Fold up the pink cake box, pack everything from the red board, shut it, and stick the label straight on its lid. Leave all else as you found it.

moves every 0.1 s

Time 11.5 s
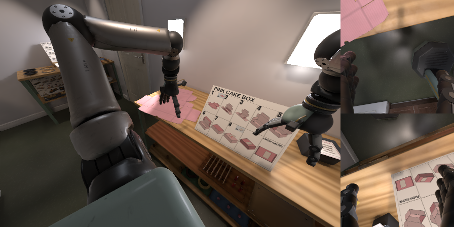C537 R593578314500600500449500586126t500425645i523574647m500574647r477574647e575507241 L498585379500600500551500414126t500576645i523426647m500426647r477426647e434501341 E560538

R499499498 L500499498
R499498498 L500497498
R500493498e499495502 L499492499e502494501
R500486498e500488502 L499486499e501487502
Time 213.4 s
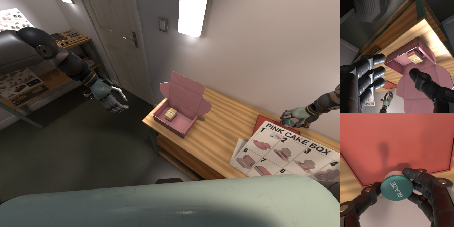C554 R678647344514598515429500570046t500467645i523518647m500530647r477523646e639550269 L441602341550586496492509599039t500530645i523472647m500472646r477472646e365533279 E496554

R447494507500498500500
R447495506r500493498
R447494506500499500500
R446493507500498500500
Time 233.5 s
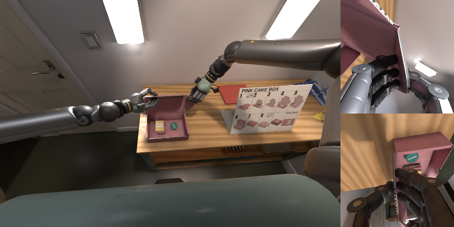C554 R528622368451586488507490401000t500489645i523505646m500505647r477505647e603532314 L477607356567532567497411545000t500513645i523493647m500496644r477500645e363561276 E496554

L499510496518500502500
L499510497519500501500
L499511498519500501500
L499511498519500502500i500510496m500500501
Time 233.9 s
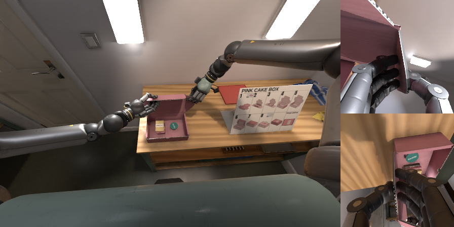C554 R528622368451586488507490401000t500489645i523505646m500505647r477504647e603532314 L477609355566516573498403524000t500513645i523494647m500496644r477500645e364570274 E496554

L499511499519500502500
L499511500519500501500
L499510500519500501500m500503499
L499510500519499502500e514521508
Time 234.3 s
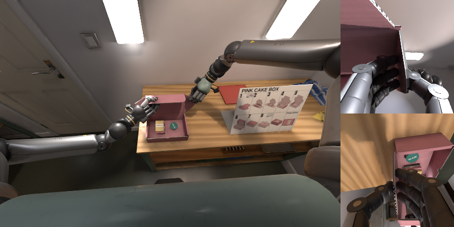C554 R528622368451586488507490401000t500489645i523505646m500505647r477504647e603532314 L477613355566495575500400493000t500513645i523494647m500496645r477499645e368580275 E496554

L499509501519499502500
L499509501519500501500
L499509501519500501500
L500507500515500501500
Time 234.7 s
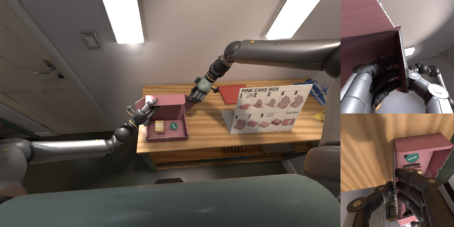C554 R528622368451586488507490401000t500489645i523505646m500505647r477504647e603532314 L477615356566476571502406467000t500513645i523494647m500496645r477499645e374589278 E496554

hold
hold
hold
L500499499497500500500
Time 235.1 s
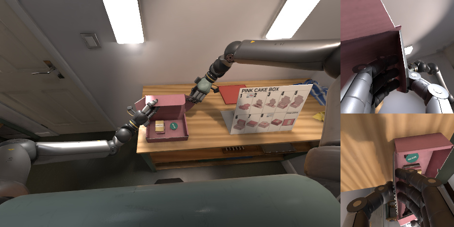C554 R528622368451586488507490401000t500489645i523505646m500505647r477504647e603532314 L477616355566475570502407465000t500513645i523494647m500496645r477499645e375591278 E496554

L500496499489500500500
L500493499484500499500
L500492498482500499500
L499492498482500499500
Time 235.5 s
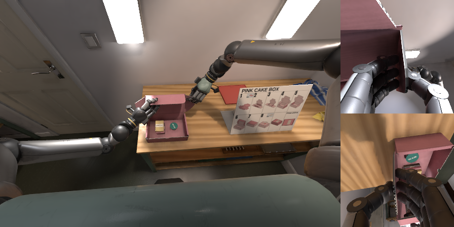C554 R528622368451586488507490401000t500489645i523505646m500505647r477504647e603532314 L477613355566491575500401488000t500513645i523494647m500496645r477499645e370584276 E496554

Ri500494498 L499491498482500499500
L499491499482500500500e490476500
L500492500482500500500
L500492500482500499500
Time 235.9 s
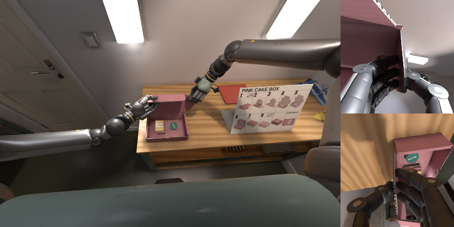C554 R528621368451586488507490401000t500489645i523505647m500505647r477504647e603531314 L477610355566511575499401515000t500513645i523495647m500496645r477498645e365574275 E496554

L500492500482500499500
L499491501482501499500
L499491501482501499500
L500491502482500499500
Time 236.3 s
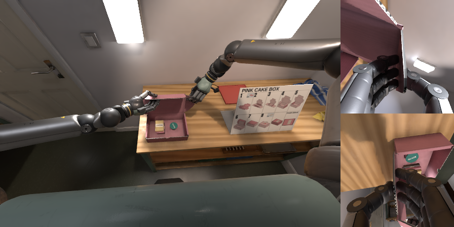C554 R528621368451586488507490401000t500489645i523505647m500505647r477504647e603531314 L477608356567527570497408538000t500512645i523495647m500496645r477498645e363565274 E496554

L500492502482500499500
L500493502486500500500r500506497
L500496500493500500500
L500498499
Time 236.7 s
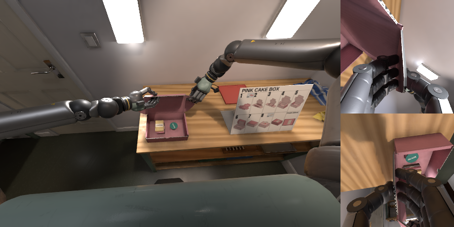C554 R528621368451586488507490401000t500489645i523505647m500505647r477504647e603531314 L477606357567539563496417555000t500512645i523495647m500496645r477498645e363558276 E496554

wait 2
Lt500493497i500504498m500501499r500503499
Lt500501500i500501500m500501500r500501500
Li500499500m500499500r500499500
hold
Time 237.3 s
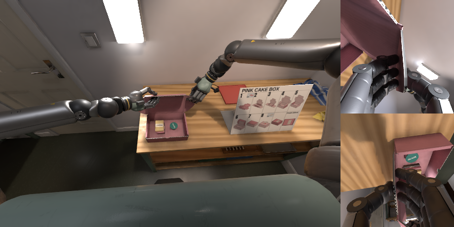C554 R528621368451586488507490401000t500489645i523505647m500505647r477504647e603531314 L477606357567539563496417555001t500514645i523494647m500495646r477497646e363558276 E496554

Lt500500499i500499500m500498500r500498500
Lt500501500i500499500
Lt500505499i500495499m500494500r500495500
Lt500509500i500489500m500490501r500487501
Lt500511500i500486500m500487501r500484501
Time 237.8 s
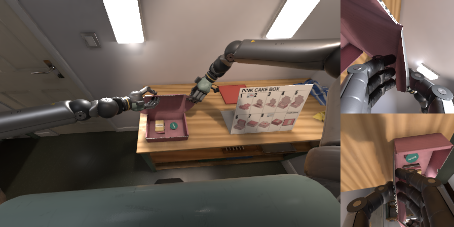C554 R528621368451586488507490401000t500489645i523505647m500505647r477504647e603531314 L477606357567539563496417555011t500518645i523489647m500489646r477491646e363558276 E496554

Lt500512500i500486500m500486501r500484501
Lt500511500i500488499m500487500r500487500
Lt500507500i500492500m500491500r500491500
Lt500502500
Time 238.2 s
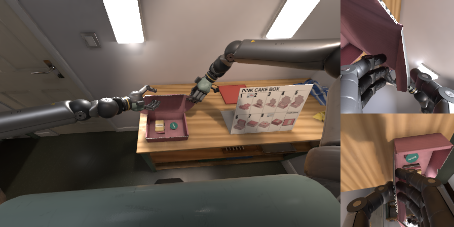C554 R528621368451586488507490401000t500489645i523505647m500505647r477504647e603531314 L477606357567539563496417555038t500530645i523474646m500474646r477475647e363558276 E496554

hold
hold
Lt500499500
L493495492
L480487480e485489473
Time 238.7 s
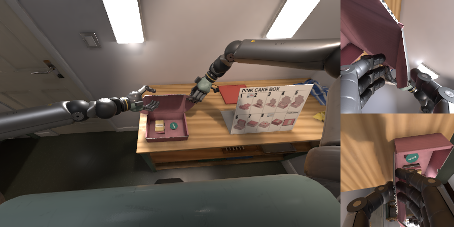C554 R528621368451586488507490401000t500489645i523505647m500505647r477504647e603531314 L475604354567539563496417555040t500530645i523472647m500472646r477472647e362558274 E496554

L474485476498499500500
L478489483494499499500
L483493492491499499500
L485494497490498499500
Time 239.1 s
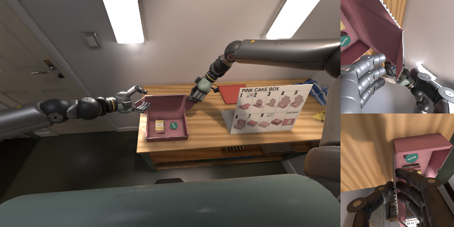C554 R528621368451586488507490401000t500489645i523505647m500505647r477504647e603531314 L465600349566544561494423563040t500530645i523472647m500472646r477472647e356553263 E496554

L487496498491498499500
L489498500491497499500
L490499503490497500500
L491499504490497500500
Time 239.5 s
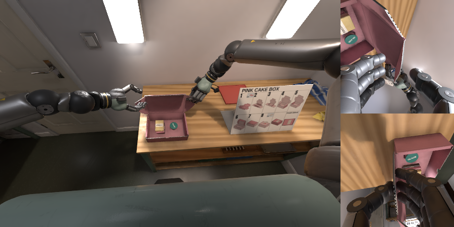C554 R528621368451586488507490401000t500489644i523505647m500505647r477504647e603531314 L460600349564552556490433573040t500530645i523472647m500472646r477472647e356550261 E496554

L491500504490497500500
L491501504491497500500
L492501504491497500500
L492501505490496500500
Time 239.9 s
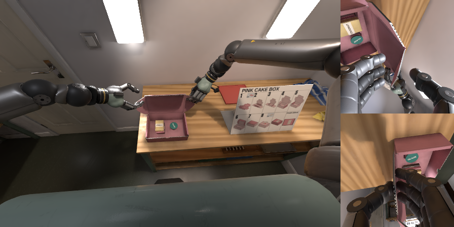C554 R528621368451586488507490401000t500489644i523505647m500505647r477504647e603531314 L456601351562559552486444581040t500530645i523472647m500472646r477472647e356549262 E496554

L492501504490496501500
L493501504491497501500
L494500504491497500500
L494501504490497500500
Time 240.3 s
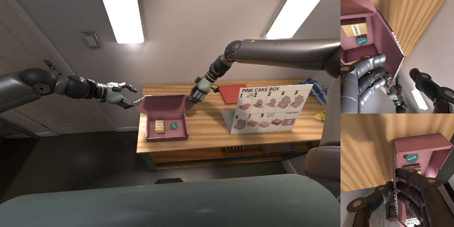C554 R528621368451586488507490401000t500489644i523505647m500505647r477504647e603531314 L453602353559566545482456588040t500530645i523472647m500472646r477472647e357547266 E496554

L494502503490497500500e506491512
L495501503491497500500e505491511
L496501503491497500500e507495513
L495501503491497500500
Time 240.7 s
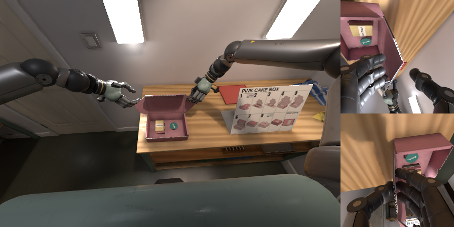C554 R528621368451586488507490401000t500489645i523505647m500505647r477504647e603532314 L451603355558572539478467592040t500530645i523472647m500472646r477472647e359544270 E496554

L495501503491497500500
L496501502491497501500
L497502502490497501500
L497503502490497500500
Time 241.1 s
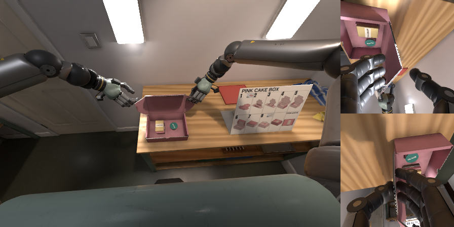C554 R528622368451586488507490401000t500489644i523505647m500505647r477504647e603532314 L449604356556577531474481595040t500530645i523472647m500472646r477472647e362543274 E496554

L497503502491497500500
L497502502491497500500
L498501502490497501500
L498501502491497501500
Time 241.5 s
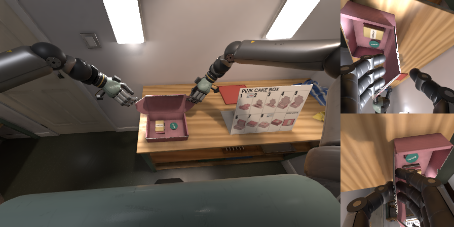C554 R528622368451586488507490401000t500489644i523505647m500505647r477504647e603532314 L447606357554581521469496595040t500530645i523472647m500472646r477472647e365541279 E496554

L498502502491497501500
L499503501491497501500
L500503501490497501500
L499503502490497501500
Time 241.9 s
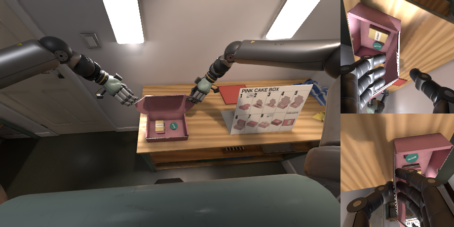C554 R528622368451586488507490401000t500489644i523505647m500505647r477504647e603532314 L446607358553584511465510593040t500530645i523472647m500472646r477472647e368540285 E496554

L503510502491497502500
L511522502491496502500
L516529502493497501500
L517528501e513509515
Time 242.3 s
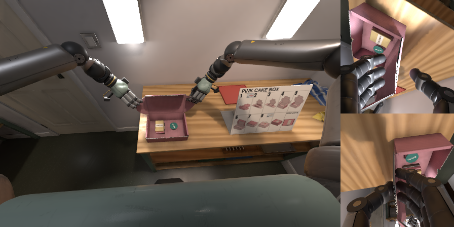C554 R528622368451586488507490401000t500489644i523505647m500505647r477504647e603531314 L451617359551586503461520590040t500530645i523472647m500472646r477472647e374542292 E496554

L513519500
L506508498500500500500
hold
L500499499
hold
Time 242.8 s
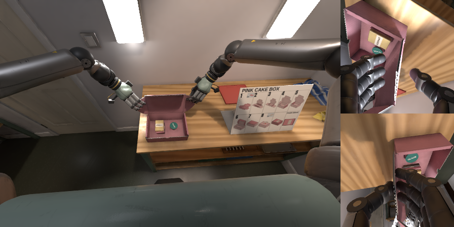C554 R528621368451586488507490401000t500489644i523505647m500505647r477504647e603531314 L453620360551586503461520590040t500530645i523472647m500472646r477472647e376543294 E496554

Lt500496500i500504500m500503500r500504500
Lt500495500i500506500m500505500r500505500
Lt500495500r500505500
Lt500495500i500506500m500505500r500505500
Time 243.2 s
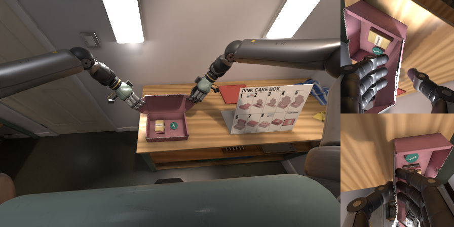C554 R528621368451586488507490401000t500489644i523505647m500505647r477504647e603531314 L453620360551586503461520590032t500526645i523477647m500476646r477476647e376543295 E496554

Lt500495500i500506500m500505500r500505500
Lt500495500i500506500m500505500r500505500
Lt500495500i500506500m500505500r500505500
Lt500495500i500506500m500505500r500505500
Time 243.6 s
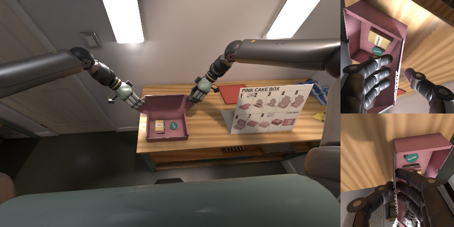C554 R528621368451586488507490401000t500489644i523505647m500505647r477504647e603531314 L453620360551586503461520590021t500521645i523484647m500482646r477482647e376543295 E496554

Lt500495500i500506500m500505500r500505500
Lt500495500i500506500m500505500r500505500
Lt500495500i500506500m500505500r500505500
Lt500495500i500506500m500505500r500505500
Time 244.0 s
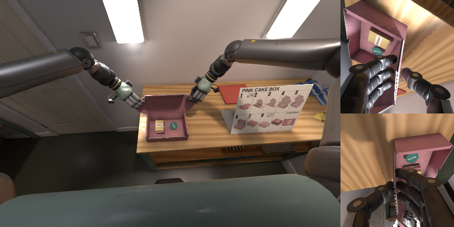C554 R528621368451586488507490401000t500489644i523505647m500505647r477504647e603531314 L453620360551586503461520590009t500514645i523491647m500488647r477488647e376543295 E496554

Lt500495500i500506499m500505500r500505500
Lt500495500m500505500r500505500
Lt500495500i500501499m500505500r500505500
Lt500498499i500502499m500501499r500501499
Lt500494497i500505498m500502498r500502498
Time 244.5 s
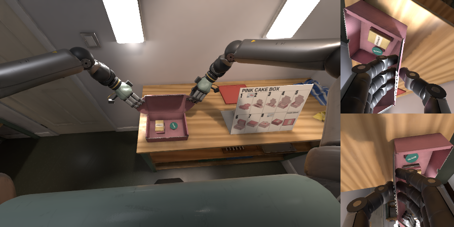C554 R528621368451586488507490401000t500489644i523505647m500505647r477504647e603531314 L453620360551586503461520590001t500511645i523493647m500493647r477493647e376543294 E496554

Lt500489494i500508496m500504497r500505497
R500499497499504500500 L501499497499497500500t500488494i500509497m500505498
R499499495497511500500 L502499496498492499500i500509497r500506498
R499498493496515500500 L503498494498488498500
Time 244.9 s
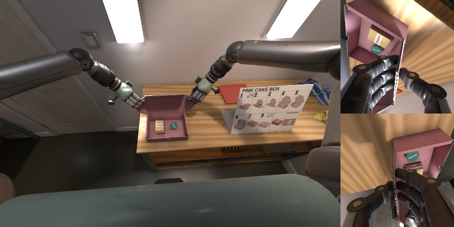C554 R528621367450586490499488401000t500489644i523505647m500505647r477505647e605532312 L454620359551586505456522587000t500510644i523495647m500494646r477493646e375544293 E496554

R499498492496517500500e509503494 L503498494498487498500
R498498492496518500500 L503499494497487498500
R498498492496517500500 L504499495497487498500
R498499492495517500500t500512495i500496498r500491496 L505500494498487498500
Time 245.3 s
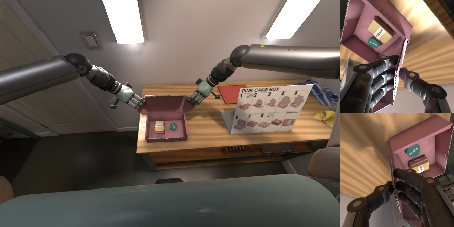C554 R528621364449586498471481406000t500489644i523503646m500504647r477506648e611534309 L455621357552585512438527574000t500510644i523495647m500494646r477493646e372547290 E496554

R497498493495517501500 L505500494498487498500
R496498493496518502500 L504500494498487497500
R495499492497518503500 L505500494499488497500
R494500492497517504500i500498499r500489495 L506500494499488496500
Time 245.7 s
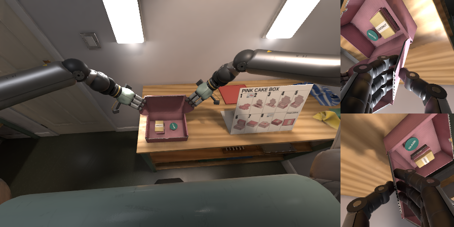C554 R526621361447584507448475418000t500489645i523503646m500504647r477506648e616537305 L457620355552583521426531560000t500510644i523495647m500494646r477493646e369549287 E496554

R494500493497517504500 L506500495499487496500
R494500493497517504500 L506501495500487497500
R494500492498517504500 L506501495500488497500
R494500492499518504500 L506501494501488496500
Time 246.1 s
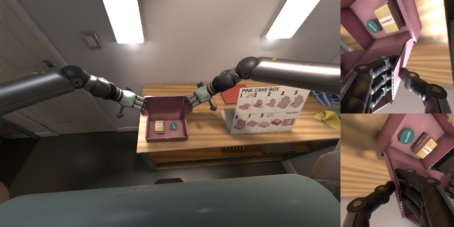C554 R524621359446582517433469432000t500489644i523503646m500505647r477506647e620541301 L459621354551581529418535546000t500510644i523495647m500494646r477493647e367551284 E496554

R493501492500517505500e507506493 L506501494502488495500
R493501492501517506500e508507492 L506502494503487495500
R493501492501517507500e508509492 L506502495503488495500
R493502493502517507500e507510493 L506502495503488496500
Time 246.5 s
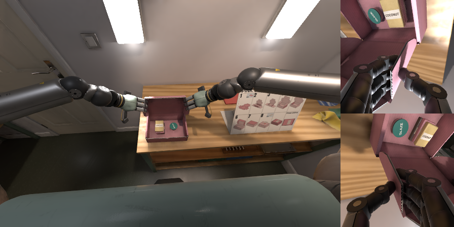C554 R522621356446577533419463454000t500489644i523505647m500505647r477506647e624544298 L461621353549576542413540529000t500510644i523495647m500493646r477492647e364554280 E496554

R493502493503517507500e503509497 L506502495504488496500
R494502493502517507500i500494497 L506502494504488495500
R493502493502517507500 L506502494503488495500r500508496
R494504491506512506500 L506504492507491496500
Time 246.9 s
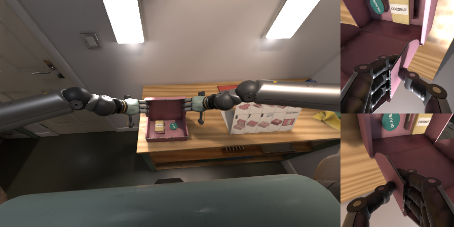C554 R520622354449572547414457472000t500489644i523505647m500505647r477506648e625547296 L462622351545571553412544517000t500510644i523495647m500493646r477492647e363557278 E496554

R497507486512505504500 L505508488513496498500
R499510482516501502500 L503511483516499500500
R499512481518500501500 L503512482518500501500e492522477
R499513483518499501500 L502513483518501501500
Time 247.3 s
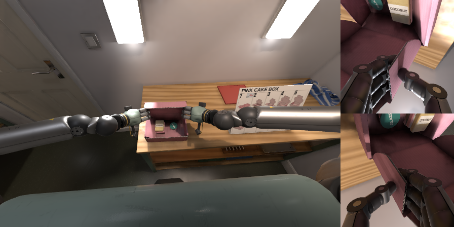C554 R519625348449556565415461466000t500490644i523506647m500506647r477505647e629557290 L464625345544556571411540524000t500510644i523494648m500493646r477493647e360565270 E496554

R500514485517499501500 L501514485518501501500t500490496i500510495
R500515486518500501500e497545488 L500515485518500501500
R501515486519500501500t500510496i500492496m500491495e492546492 L500516486518500502500
R502517487519500501500 L500518487518500502500
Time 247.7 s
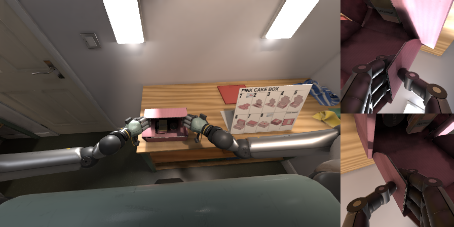C554 R519629343448537577415469457000t500490644i523506647m500506647r477506648e629574285 L464630340543537582411532533000t500509644i523492648m500492647r477493646e361578263 E496554

R501519488518500501500 L499520487518500502500
R501522487518500500500t500509497i500493498r500488494 L498524486518500502500t500491497i500514494m500507497r500507497
R501524488518500499500t500510496i500493497m500492496r500490495 L498525487518500502500t500491496i500511495r500506497
R501526489517500500500 L498527488517500503500
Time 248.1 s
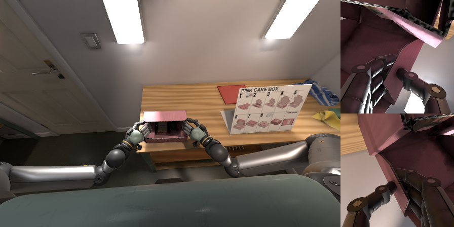C554 R519634340447517583416478451000t500491643i523504646m500506647r477509649e622589284 L464634337543516589411523539000t500507643i523491649m500491647r477492647e367592262 E496554

R501526490517500500500e482536490 L499528489516500504500
R500520490513500500500e487528488 L498521491513499503500
R499512492506500499500 Lt500495498m500511495r500511495
R499506495502500499500 L498506494502500501500
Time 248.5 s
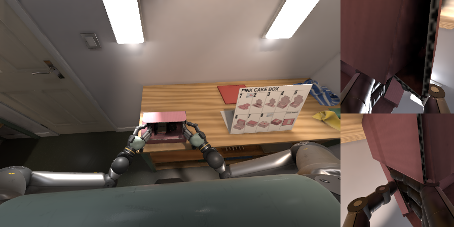C554 R520640337448501585415487448000t500491643i523499643m500507647r477510649e617599280 L464640334542501591410513541000t500504641i523502644m500489648r477490648e373601260 E496554

hold
R500505497
R500501498497499499500 L498502498497501501500
R500496500492499499500 L498496500492502501500t500497499
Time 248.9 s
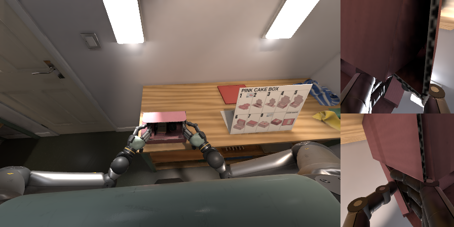C554 R520640337448502585416487448000t500491643i523498643m500507647r477510649e618599280 L464640334542502591410514541000t500504641i523502643m500489648r477490648e372601260 E496554

R500491503488500499500 L498491503488502501500
R500489505487500499500 L498488505487502501500
R500488505487499500500 L498488505487503500500
R501489505487499500500 L499489505488503500500e485471504
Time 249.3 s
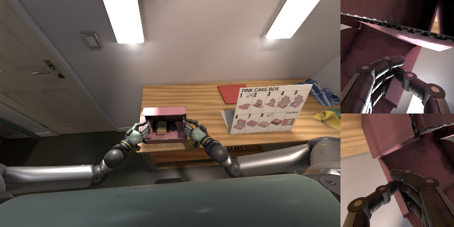C554 R520636339447521583415477452000t500491643i523498643m500507647r477510649e624590281 L464636336545521587411521541000t500505642i523502643m500490648r477490647e366590260 E496554

R501489506488500500500 L499489506488503500500
R500489507488500500500 L499489507487504500500
R499490507487500500500 L498489507487504500500
R499490507487500500500 L498489507487503500500
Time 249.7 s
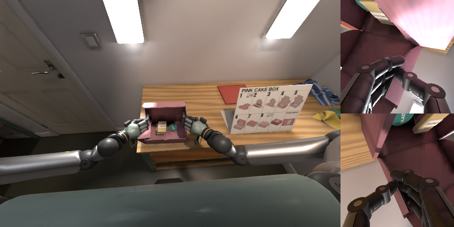C554 R520632343448536577415469457000t500491643i523498643m500507647r477510649e628580282 L463632339549537579413529540000t500505642i523502643m500490648r477491647e360578261 E496554

R499490507487499500500 L499489508487503499500
R499491507487499500500 L499490507488504499500
R500493506490500500500 L498492505490503499500
R500496502
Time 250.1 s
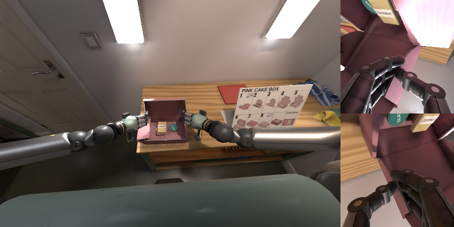C554 R519629345448547571415464462000t500491643i523498643m500507647r477509648e631570283 L462629342552548571415535538000t500505642i523502643m500490647r477490647e358568261 E496554

R500498499498500500500
L500500499500500500500
R500499499 L500499499
hold
Rt500505498m500495498r500494497
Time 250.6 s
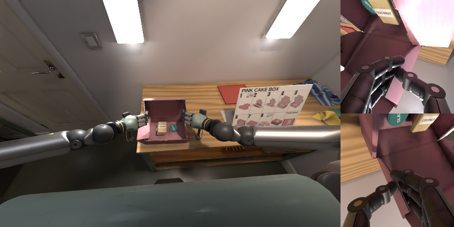C554 R520629345448549570415464462000t500491643i523498643m500507647r477509648e631569283 L462629342552549570415535538000t500505642i523502643m500490647r477490647e358567262 E496554

R500499498t500499500m500499500r500499500
Ri500501500m500501500r500501500
Rt500499500
Rt500499500i500502500m500501499r500501499
Ri500502500m500501499
Rt500495500i500506501m500505500r500505500
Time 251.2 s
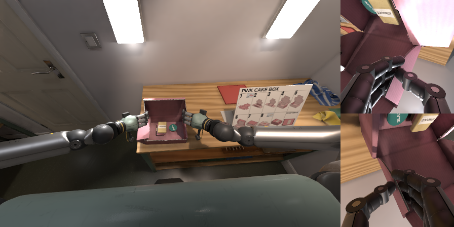C554 R520629345448549570415463463003t500489644i523500643m500509647r477512648e631569283 L462629342552549570415535538000t500505642i523502643m500490647r477491647e358567261 E496554

Rt500489501i500514502m500510500r500509499
Rt500483501i500518503m500512500r500510499
Rt500479500i500519502m500512499r500510498
Rt500478499i500517501m500512499r500510499
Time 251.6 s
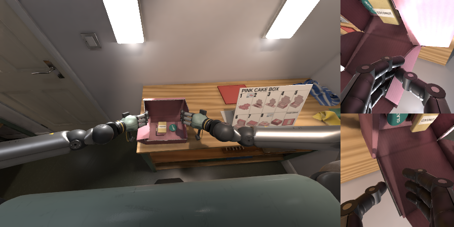C554 R520629345448549570415463463028t500474645i523517646m500520647r477521647e631569283 L462629342552549570415535538000t500505642i523502643m500490647r477491647e358568262 E496554

Rt500478499i500515501m500512500r500511500
Rt500479498i500513500m500512500r500512500
Rt500481497i500512500m500512500r500512500
Rt500493500i500512500m500512500r500512500
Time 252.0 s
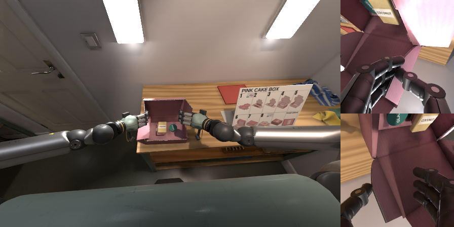C554 R519629345448549570415463463066t500450643i523534647m500534646r477534647e631569283 L462629342552549570415535538000t500505642i523502643m500490647r477491647e358567261 E496554

Rt500500502i500511500m500510500r500510500
Rt500504502
Rt500504502
hold
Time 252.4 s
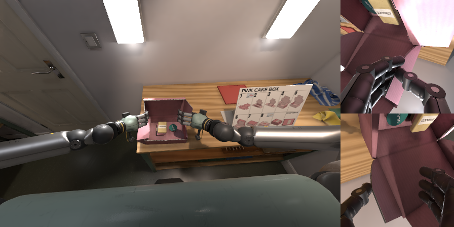C554 R520629345448549570415463463076t500450645i523544647m500543646r477544647e631569283 L462629342552549570415535538000t500505642i523502643m500490647r477491647e358567262 E496554

Rt500503501
R503497496501497497500
R508493490502492492500
R511490486502489489500t500501500
